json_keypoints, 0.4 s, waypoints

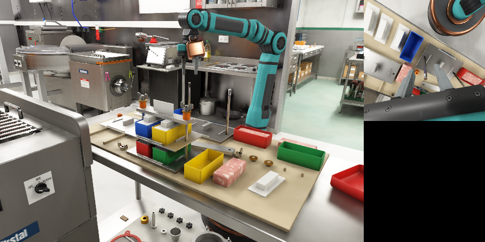R 422 -275 265, 0 1 -100, -43 90 1, 44. Base. Camera 1561 106 465, -88 -32 -34, -35 94 1
{"arm": {"points": [422.1, -275.7, 384.6, 436.2, -303.2, 264.4, 408.8, -245.9, 264.9]}, "base": [0.0, 0.0, 0.000]}

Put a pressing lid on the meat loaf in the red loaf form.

{"arm": {"points": [373.8, -401.7, 304.0, 377.0, -433.5, 184.0, 371.2, -370.2, 183.9]}}
